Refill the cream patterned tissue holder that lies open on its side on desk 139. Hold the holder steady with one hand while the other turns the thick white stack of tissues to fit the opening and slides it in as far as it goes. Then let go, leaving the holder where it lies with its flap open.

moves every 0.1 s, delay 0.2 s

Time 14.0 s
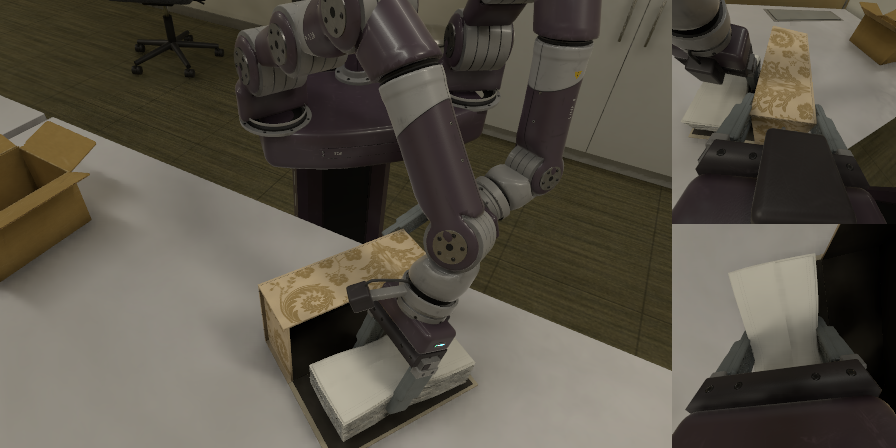C542 R516649337467592482452500588078e510548392 L526628373419538456452500588080e572541419

hold
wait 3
R497503498500498500500
R496506497500497500500
R497505498
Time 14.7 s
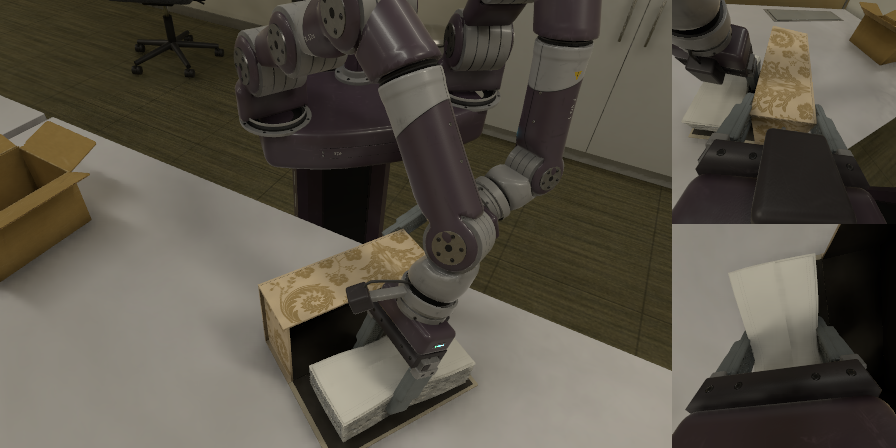C542 R515650336467593481450500587078e509548391 L526628373419538456452500588080e572541419

R499503500500499500516
hold
hold
hold
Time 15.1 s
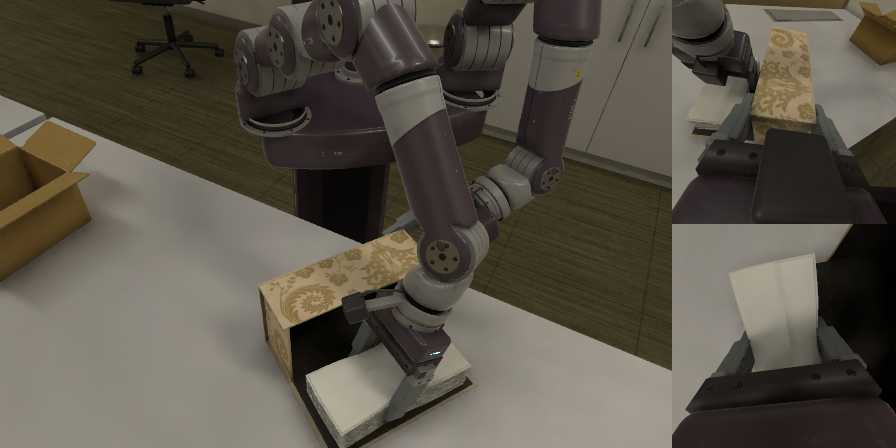C542 R515652336467593481449500586094e509549390 L526628373419538456452500588080e572541419

R500496500
R500479501
R501463499
R507469491498500500500
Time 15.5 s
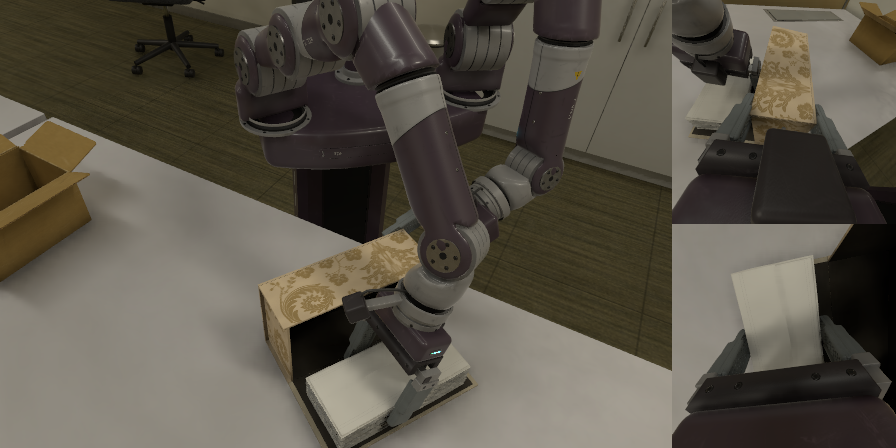C542 R515648336467593481449500586094e509547391 L526628373419538456452500588080e572541419

R514487481497500501460
R519497477497500501460
R520498476497500501460
R519498476496499501460
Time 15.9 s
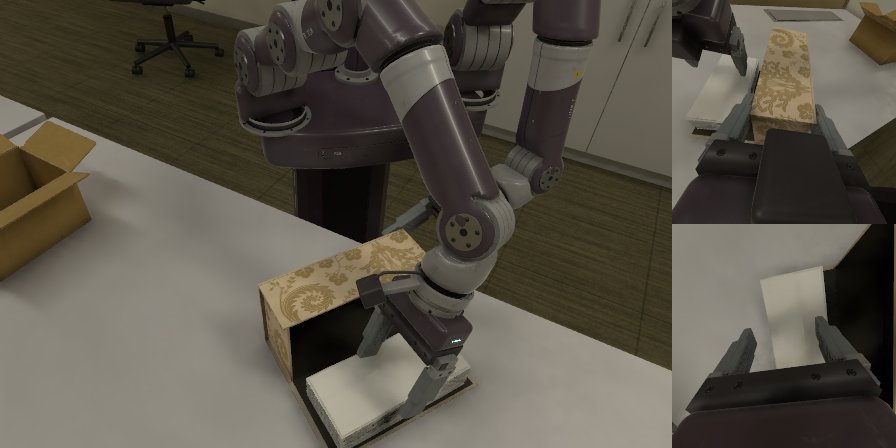C542 R522640328467592478449503586052e510548391 L526628373419538456452500588080e572541419

R518498477496499500460
R511498486497500500486
R503501495
R500514500
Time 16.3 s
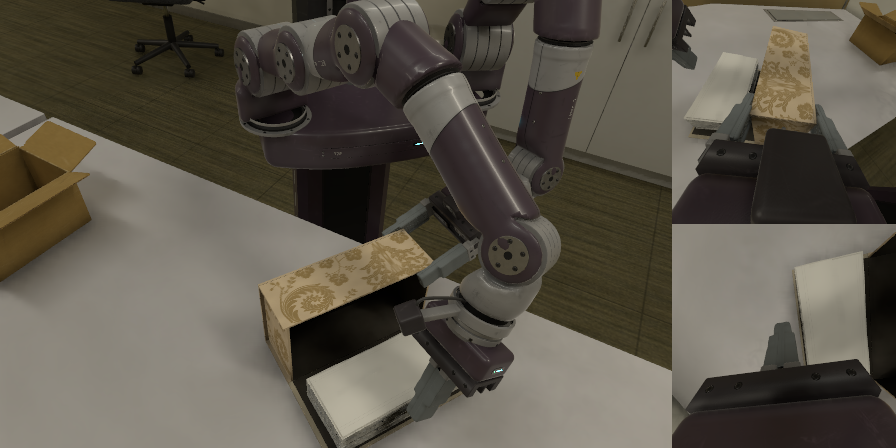C542 R528640320466590474449505586000e514557388 L526628373419538456452500588080e572541419

R499527501
R497530505502500501500
R494526511506500503500
R491515520511501506500
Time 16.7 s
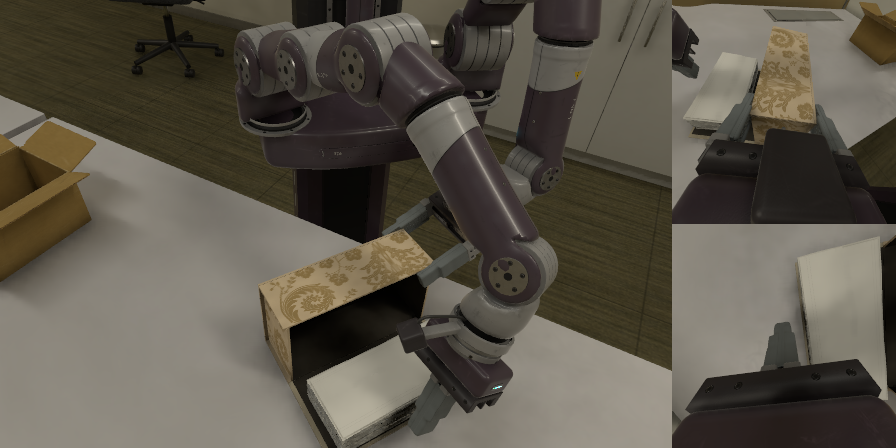C542 R527651321465591476449502586000e515563386 L526628373419538456452500588080e572541419

R488505527516502509500
R487500530519502511500
R487499532520502511500
R487500532520503511500
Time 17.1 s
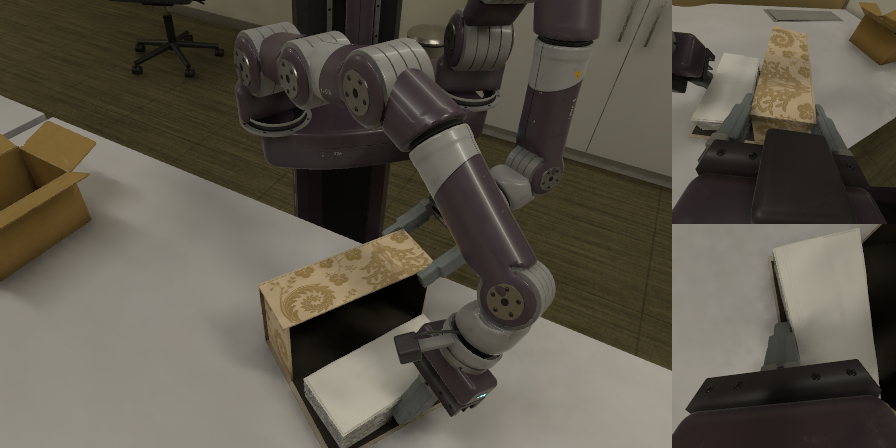C542 R522653332452588498452475584000e517569385 L526628373419538456452500588080e572541419

R486500531520503512500
R485499530521502512500
R485499528520502511500
R490499518513502508500
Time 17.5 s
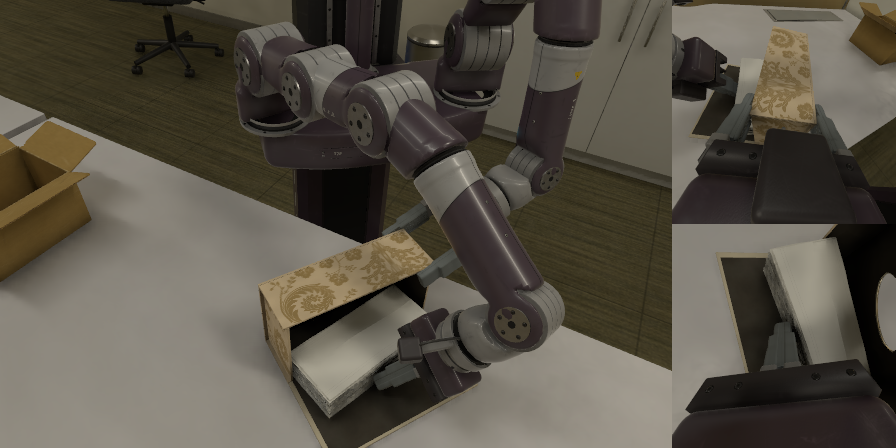C542 R517653343440577521460448576000e518579383 L526628373419538456452500588080e572541419

hold
hold
hold
hold
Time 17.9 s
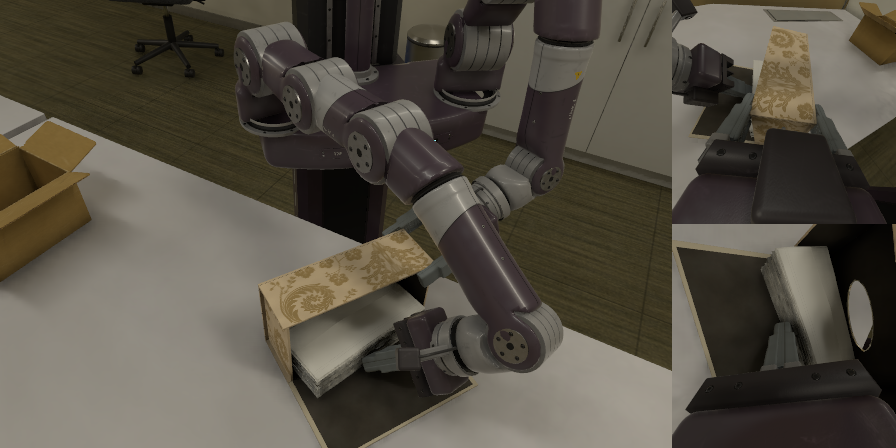C542 R515653347435570530466438570000e518586383 L526628373419538456452500588080e572541419

hold
R499499502
hold
hold
hold
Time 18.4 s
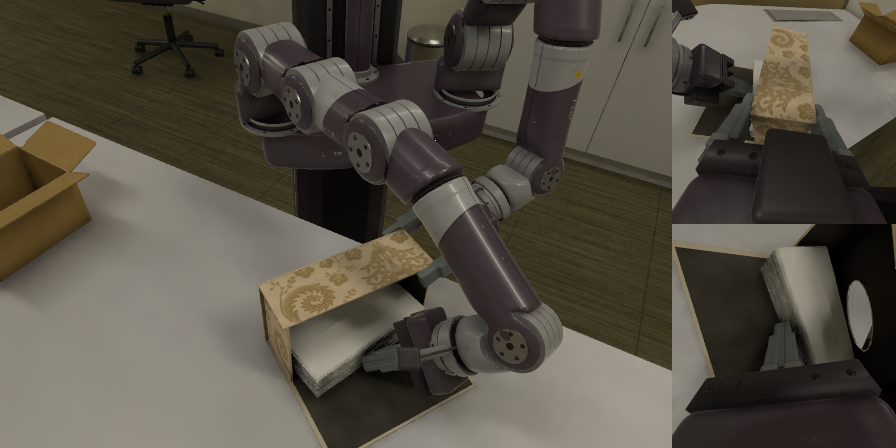C542 R514653347435570530466438570000e518585383 L526628373419538456452500588080e572541419

R492500496500497500500
R486502492500495500500
R488501499500498500500
R493500510500502500500
R495499515500503500500
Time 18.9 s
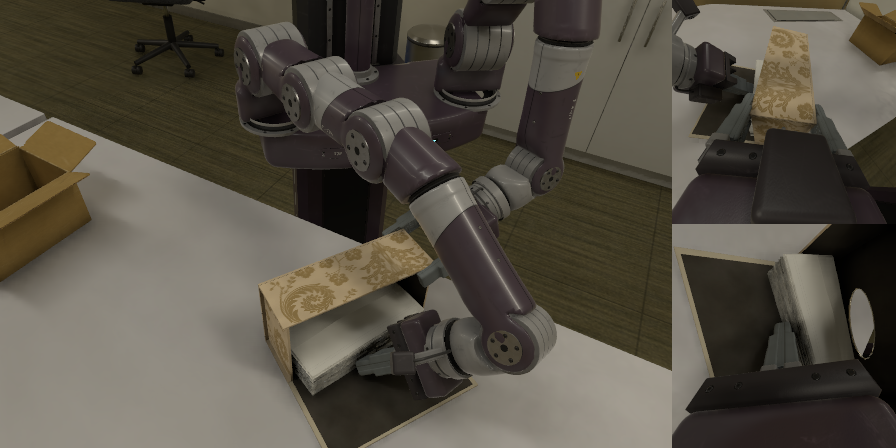C542 R511654345434569528463437568000e517583382 L526628373419538456452500588080e572541419

R495499516500503500500
R495499514
R496499512
R498498508
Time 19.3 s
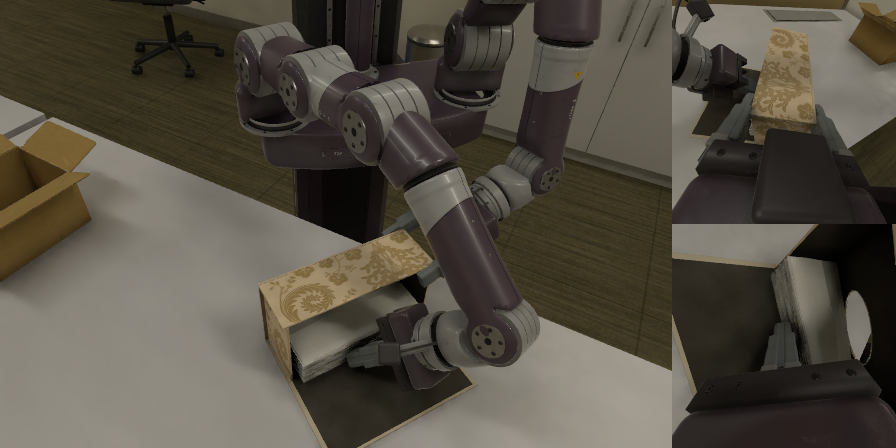C542 R508654351435570530465438570000e516576383 L526628373418538457453500588080e572541419

R499496504
R500491501502501500500
R500486500503501500500
R500483501504500501500
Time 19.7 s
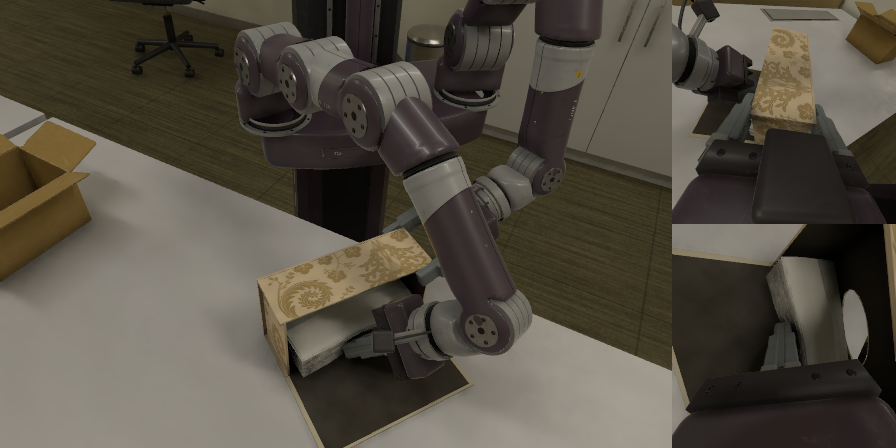C542 R508653352435570530465438570000e516573383 L526628373418538458454500589080e572541419

R499482502505500502500
R498482504507500502500
R496483507508501502500
R495484510509501503500
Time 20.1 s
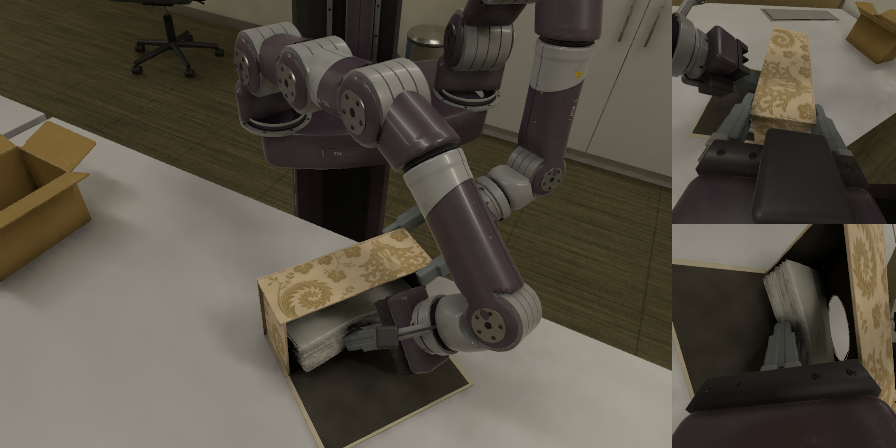C542 R508645352434567535466432566000e516572383 L526628373418538457454500589080e572541419

R494485512509500503500
R492492514509500503500 L500500498
R491498516508500502500
R492502515
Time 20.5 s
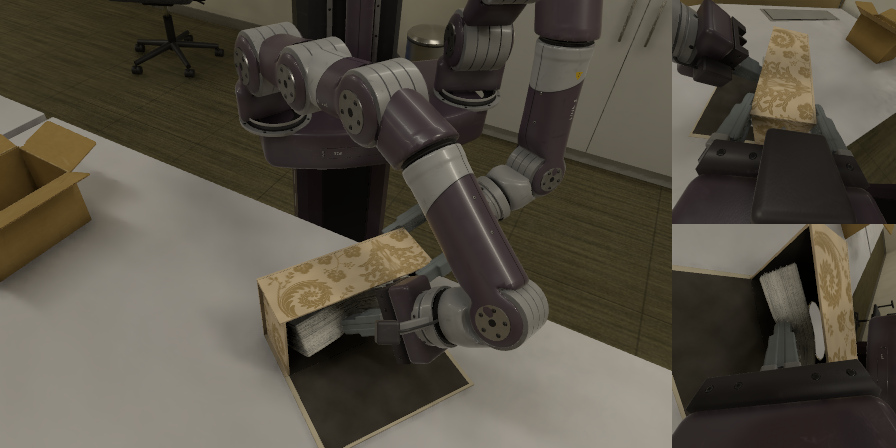C542 R506639355432560542469424558000e515572383 L526628374418538458454500589080e572541419

R493502512503500501500
R496499507503499503500
R499495502502498503500
R503492494499497501500
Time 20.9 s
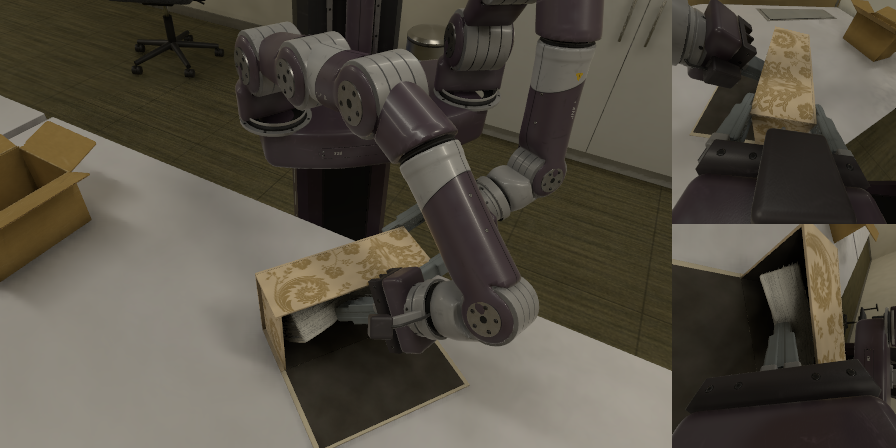C542 R504639359431557544470422554000e515570383 L526628374417538459456500590080e572541418

R506490489497497499500
R508490486496497497500
R508489486495497496500
R507487486494497495500
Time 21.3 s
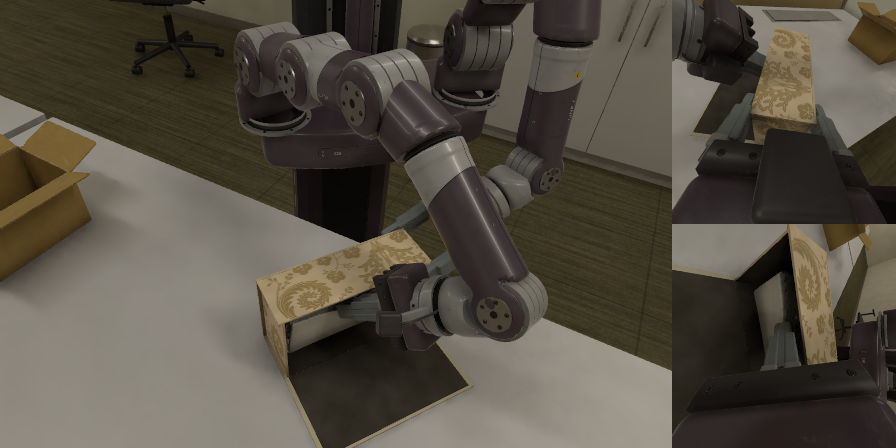C542 R506636356429557540468422554000e516570384 L526628373419538456452500588080e572541419

R507488487494497495500
R504492492
hold
R499499501500500499500
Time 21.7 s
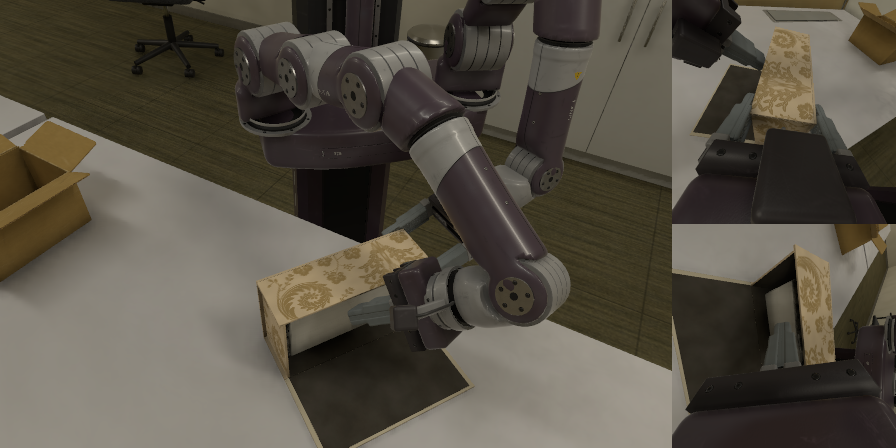C542 R510631350431565533461429559000e516568385 L526628373419538456452500588080e572541419

hold
hold
R500487495497500497500 L500500501500500500514
R499473489494499493500
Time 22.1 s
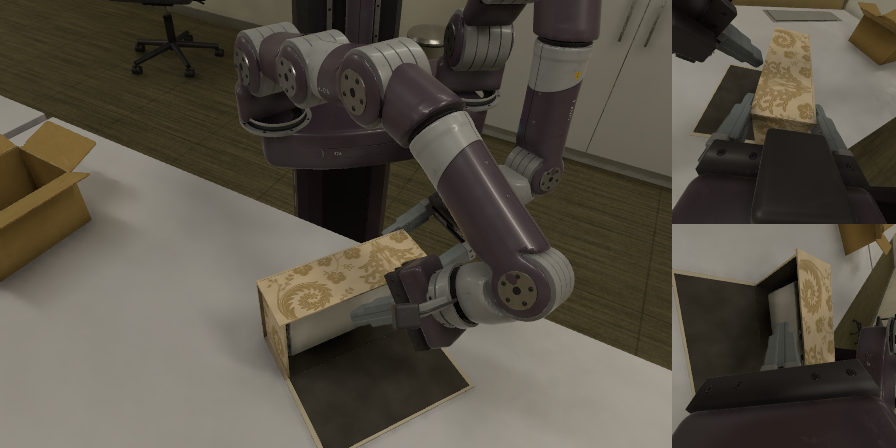C542 R510631350432566533460429558000e516567385 L526628373419538456452500588080e572541419

R490466486492497492500
R480466487491496493500
R474467488490495493500
R472467488490495493500 L501498501
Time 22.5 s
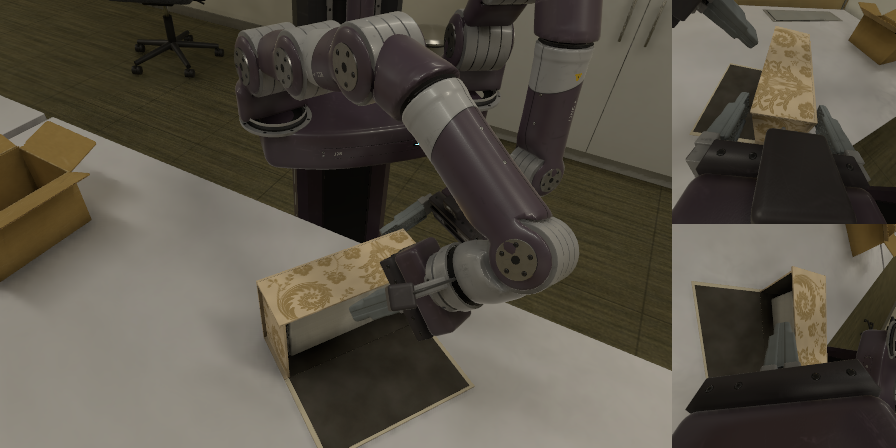C542 R507621345438574525452439563000e510553388 L526628373418537456453500588094e572541419

R472467488491496493500 L507494504
R473468489492496492540 L515489509
R474469489493496492540 L522483513
R476471490494496493540 L525478514
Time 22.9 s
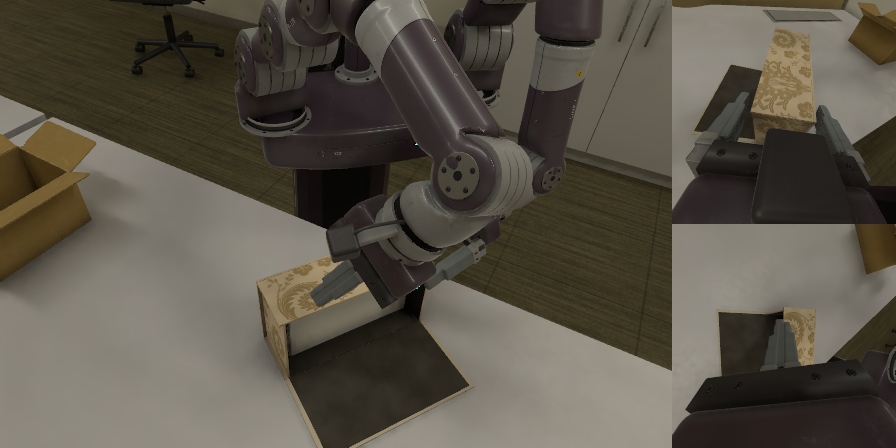C542 R494606338447584509440456567000e499537394 L530626375419538456452500588094e574539421

R485482494496497496540 L527474514
R495493499498499499540 L529471515
R500498500499500500540 L530469515
R500499501500500500540 L527471515
